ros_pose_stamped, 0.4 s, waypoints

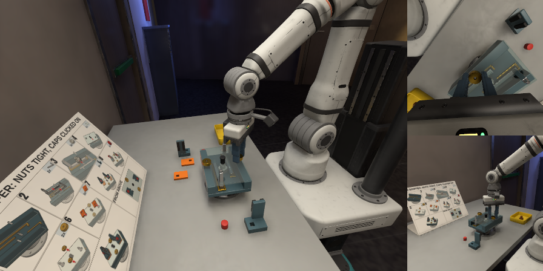R 328 50 114, -1 0 -100, 66 75 0, 26. Base. Camera 481 508 474, -9 -86 -51, -99 14 -6
pose: {position: {x: 0.3280, y: 0.0498, z: 0.1143}, orientation: {x: -0.351, y: -0.936, z: -0.001, w: 0.004}}
gripper: {position: 0.0262}
base: {forward: 0.0000, left: 0.0000, turn_left: 0.000}

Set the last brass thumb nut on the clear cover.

pose: {position: {x: 0.3289, y: 0.0499, z: 0.1142}, orientation: {x: -0.747, y: -0.665, z: 0.001, w: 0.001}}
gripper: {position: 0.0000}
base: {forward: 0.0001, left: 0.0000, turn_left: 0.000}
